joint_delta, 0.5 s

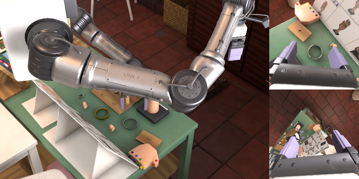R joints 75 21 -56 84 71 -115 54, 591 -122 560, 0 0 -100, 0 -100 0, 94. L joints 8 31 -51 88 80 -53 96, 306 88 104, -14 -74 -66, -98 19 0, 88. Torso joints 623. Camera 157 -1083 1350, 9 71 -69, 99 -14 -2

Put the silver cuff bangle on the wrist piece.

R501499500499499500499500 L343434618455619719404500
